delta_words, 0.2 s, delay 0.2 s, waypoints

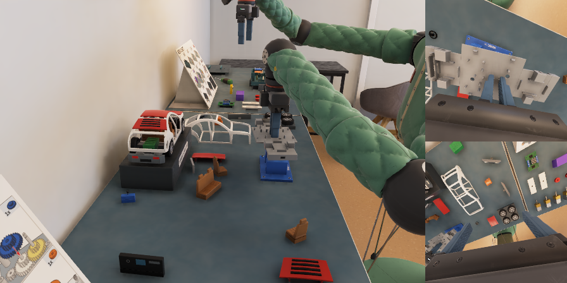R 122 149 1380, 0 100 0, 32 0 95, 110. L 173 352 938, 0 100 0, 2 0 -100, 12. Camera 1336, 0 38 93, 100 -1 0

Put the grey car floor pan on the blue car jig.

R right 0 tipaway 0 L right 16 away 22 cw 7 close 12
